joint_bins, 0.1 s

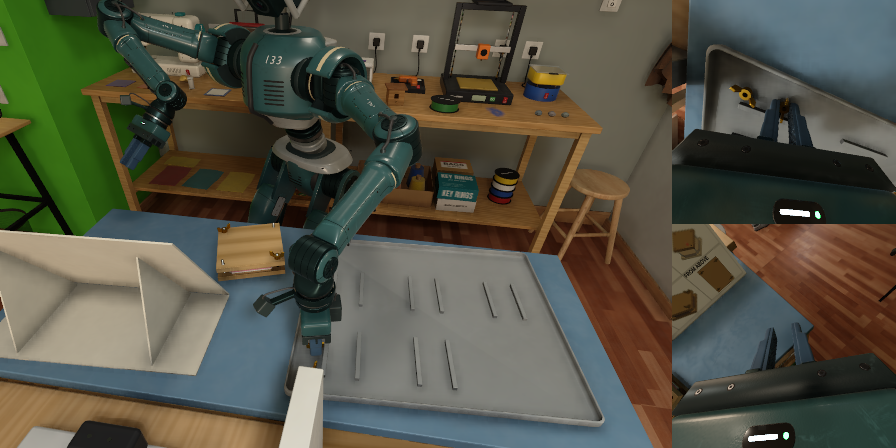R joints 116 37 -128 134 -142 71 113, 463 -143 144, 75 -1 -66, -1 -100 0, 22. L joints 88 63 -108 60 -81 73 -49, 491 540 20, -1 1 -100, -70 -71 0, 14. Torso joints 372. Base. Camera 817 843 620, -63 -51 -59, -64 77 3

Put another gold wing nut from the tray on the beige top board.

128 128 128 128 128 128 128 52 130 129 128 129 127 130 128 21 128 128 128 128
